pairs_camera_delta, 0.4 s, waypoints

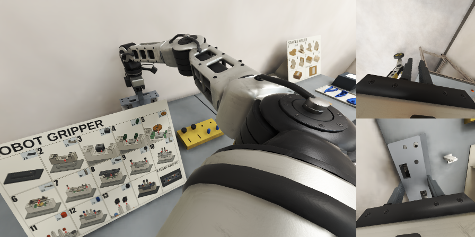R -184 -96 678, 0 75 66, 44 59 -67, 55. L -565 400 -46, 0 75 66, -52 -56 64, 18. Base. Head -55 41. Camera 503, 0 -75 -66

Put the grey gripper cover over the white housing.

R: position x=+0 y=+8 z=+7 rotation rx=+0.1 ry=-0.6 rz=-0.6 grip=-10 | L: position x=+0 y=+0 z=+0 rotation rx=-0.1 ry=+0.5 rz=-0.7 | base forward=+0 left=+0 turn_left=+0.0
